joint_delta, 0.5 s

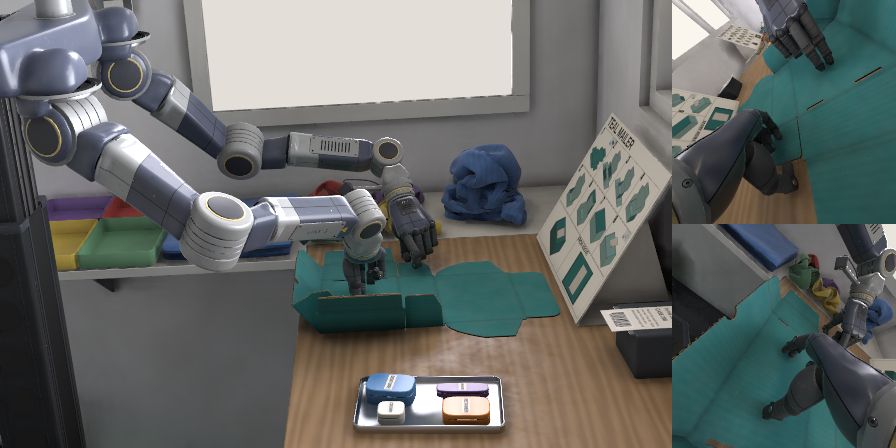R joints 24 62 -91 61 100 -55 -65, 510 -15 16, 1 2 -100, -1 100 2, 89, tips 15 -5 124, 24 98 125, 6 99 125, -10 40 66, -21 39 60. L joints 21 51 -36 34 74 -70 -92, 622 163 -1, 14 -11 -98, -24 96 -14, 22, tips 16 -21 106, 17 -72 108, 6 -44 74, -10 -40 66, -22 -39 60. Torso joints 621. Base. Camera 538 -1770 810, -3 94 -34, 100 1 -6

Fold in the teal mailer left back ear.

R483492497472498502490485t495512501i499500500m498509501r500500500l500500500 L489502502490502506501499t501499499i499500500m500500500r500500500l500500500 T499 B500500500
